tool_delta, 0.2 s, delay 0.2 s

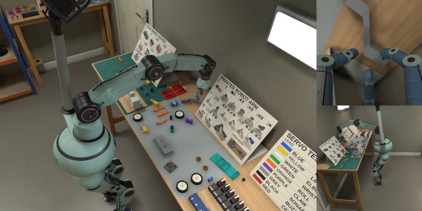R 269 1089 1192, 0 100 0, 83 0 55, 48, tips 0 -32 147, 27 16 147, -28 16 147. Base. Camera 2008, -1 70 71, 100 1 0

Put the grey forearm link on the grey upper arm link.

R501501526500500499501t500500500i500500500m500500500 B500500500
